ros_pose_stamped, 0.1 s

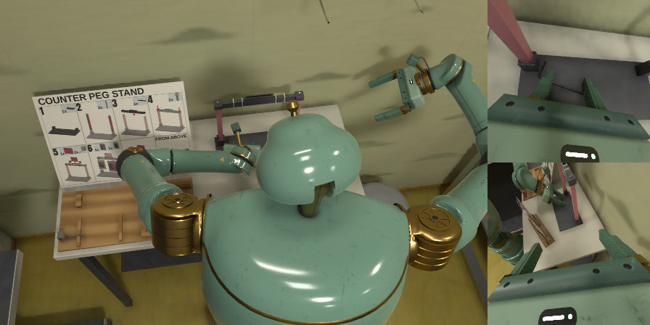R 543 -237 230, -4 82 -57, 100 5 0, 110. L 500 143 24, 71 2 -71, 2 -100 -1, 54. Base. Camera -277 90 1232, 51 3 -86, 6 -100 0
right_pose: {position: {x: 0.5434, y: -0.2367, z: 0.2297}, orientation: {x: -0.610, y: -0.644, z: -0.317, w: 0.336}}
right_gripper: {position: 0.1100}
left_pose: {position: {x: 0.4997, y: 0.1431, z: 0.0238}, orientation: {x: -0.924, y: -0.010, z: -0.382, w: 0.008}}
left_gripper: {position: 0.0544}
base: {forward: 0.0000, left: 0.0000, turn_left: 0.000}

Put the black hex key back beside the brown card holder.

right_pose: {position: {x: 0.5434, y: -0.2366, z: 0.2298}, orientation: {x: -0.610, y: -0.644, z: -0.317, w: 0.335}}
left_pose: {position: {x: 0.4934, y: 0.1418, z: 0.0235}, orientation: {x: -0.928, y: 0.007, z: -0.372, w: 0.002}}
base: {forward: -0.0001, left: 0.0001, turn_left: 0.000}
